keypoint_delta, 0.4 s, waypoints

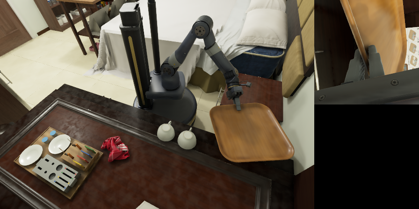R 411 776 608, 3 43 -90, 0 -90 -43, 10. Base. Camera 996, -6 75 65, 100 8 0

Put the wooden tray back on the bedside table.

R478501646577488512584507523 B500500500
